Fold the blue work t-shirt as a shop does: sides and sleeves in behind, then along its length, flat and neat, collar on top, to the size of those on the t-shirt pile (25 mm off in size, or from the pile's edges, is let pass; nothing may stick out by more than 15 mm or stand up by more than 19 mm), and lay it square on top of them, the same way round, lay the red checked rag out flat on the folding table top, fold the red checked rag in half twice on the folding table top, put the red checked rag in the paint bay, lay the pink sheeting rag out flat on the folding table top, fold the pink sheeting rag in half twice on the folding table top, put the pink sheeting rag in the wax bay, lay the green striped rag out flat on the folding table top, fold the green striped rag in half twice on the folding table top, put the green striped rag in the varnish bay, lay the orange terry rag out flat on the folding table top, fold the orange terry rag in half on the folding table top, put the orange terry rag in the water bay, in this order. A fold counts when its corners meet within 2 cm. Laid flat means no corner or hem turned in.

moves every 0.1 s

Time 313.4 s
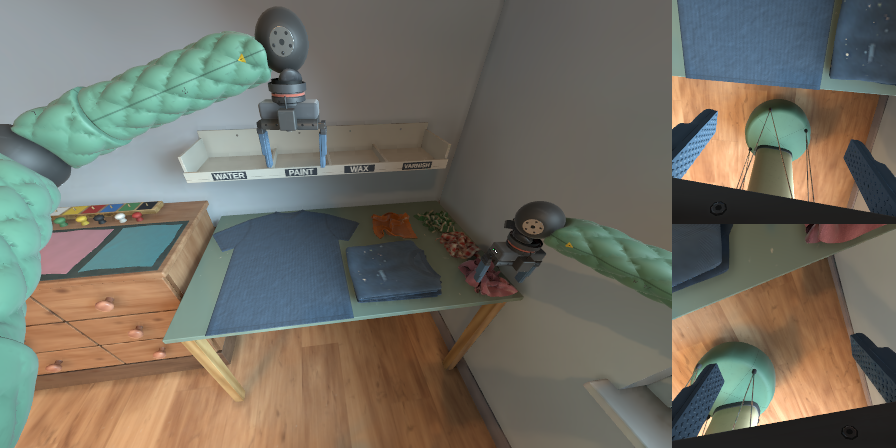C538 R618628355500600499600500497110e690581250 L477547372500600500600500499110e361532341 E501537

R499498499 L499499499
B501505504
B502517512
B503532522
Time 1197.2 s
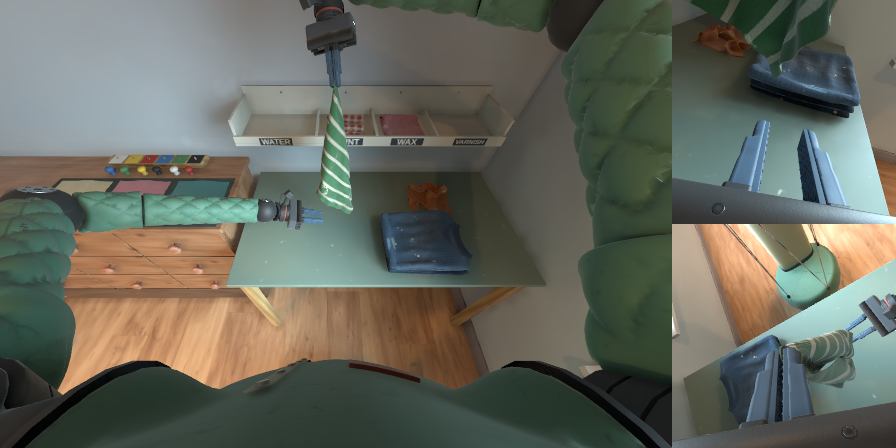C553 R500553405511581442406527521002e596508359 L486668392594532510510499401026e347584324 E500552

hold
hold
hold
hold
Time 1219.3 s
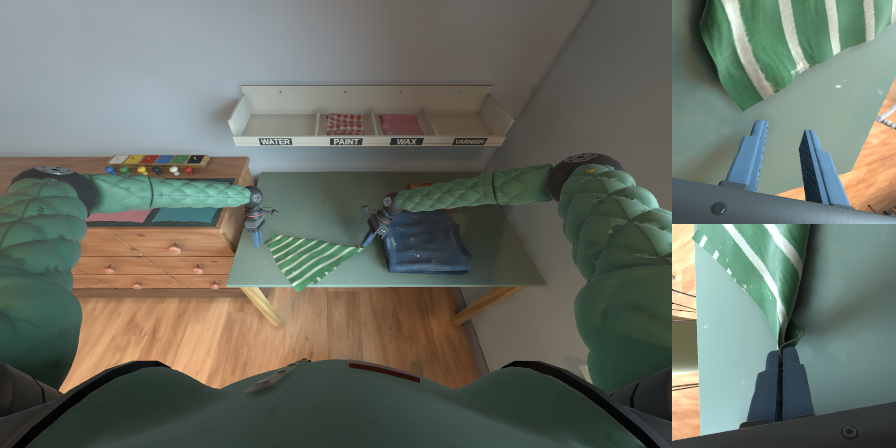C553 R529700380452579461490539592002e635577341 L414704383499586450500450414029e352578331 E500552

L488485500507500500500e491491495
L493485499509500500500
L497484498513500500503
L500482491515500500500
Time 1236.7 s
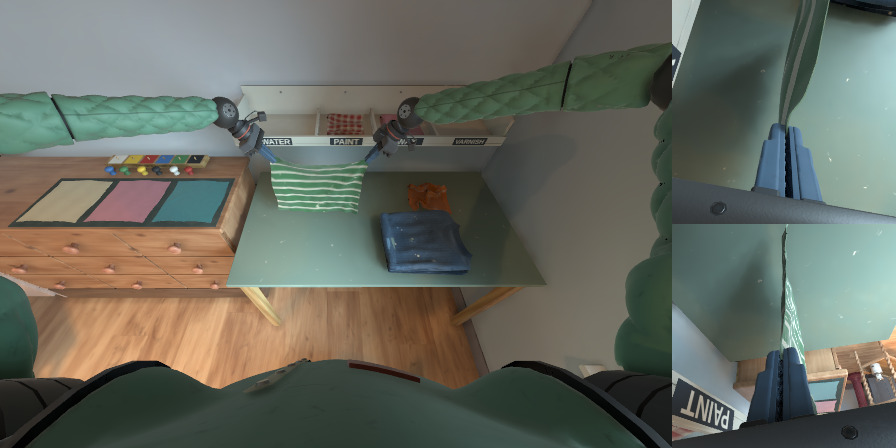C553 R530627427447584506499507400002e640525341 L443627427553585506500507400002e341540326 E500552

R501507501e491513509 L501508500
R501506500e491510508 L501505500
L501502499
R501500498
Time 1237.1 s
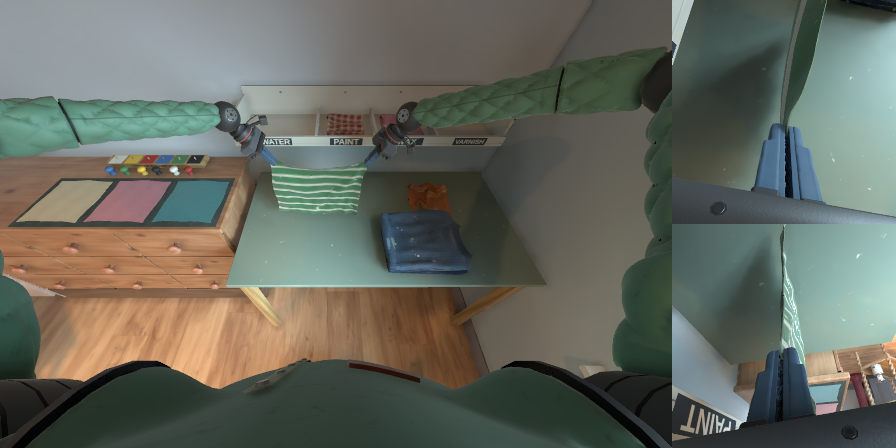C553 R530630428447584507499507400002e639526342 L443630427553585506500507400002e341542327 E500552

hold
hold
hold
hold
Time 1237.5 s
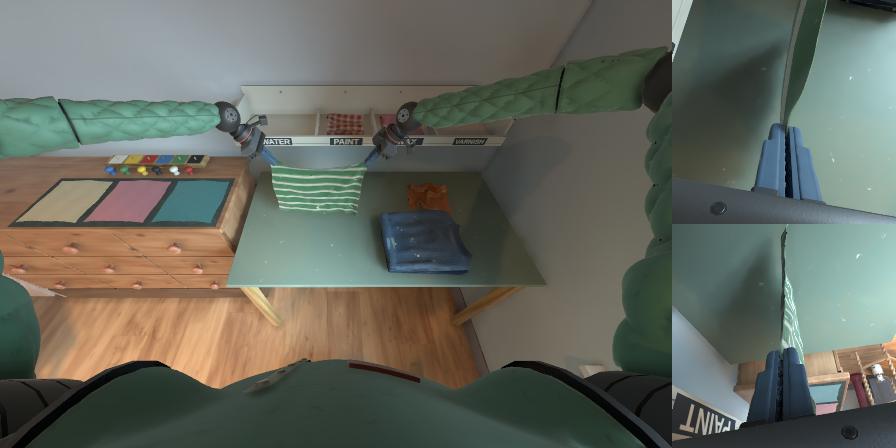C553 R530630428447584507499507400002e639526342 L443630427553585506500507400002e341542327 E500552

hold
hold
hold
hold
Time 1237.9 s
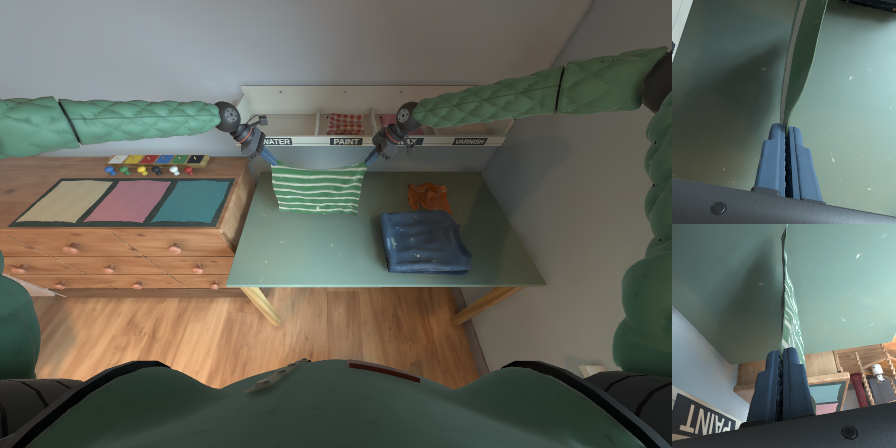C553 R530630428447584507499507400002e639526342 L443630427553585506500507400002e341542327 E500552

hold
hold
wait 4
R501500497 L500500496501500501500
R501502494501500500500 L500502494502500501500
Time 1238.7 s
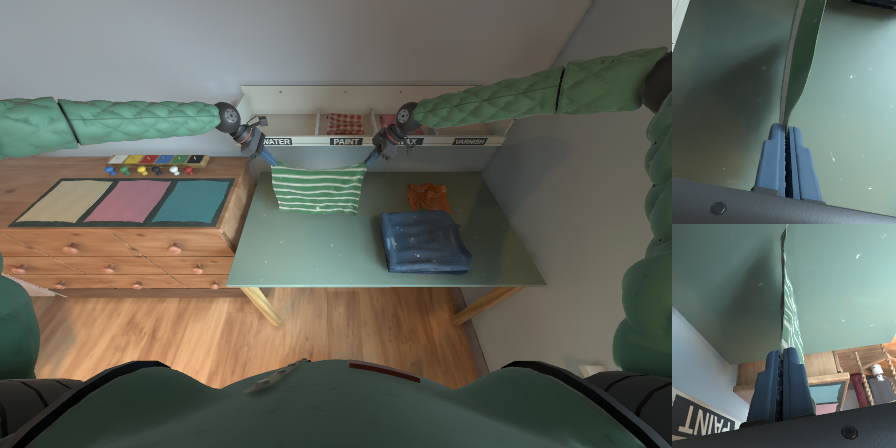C553 R530631427447584507499507400002e639526342 L442630427552585507500508400002e341542326 E500552

R501505491503500499500 L500505491503500501500
R502507488504500498500 L500507489504500501500
R502509486505501498500e501509501 L500509487505500501500
R503510485505501499500e504516500 L500510486505499502500
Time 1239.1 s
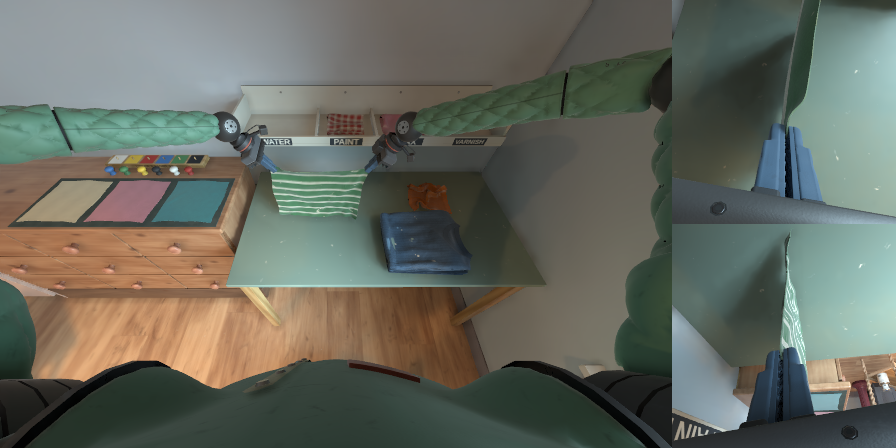C553 R531635422449585512498514401002e640525341 L442635422551585512500514401002e339543324 E500552

R502511484505500499500e507519498 L501510484505499502500
R501512484506500499500e507520498 L502511483505500501500
R501514483506500500500e506518498 L501512483506500501500
R500514481507500500500e507519497 L500513481507500500500
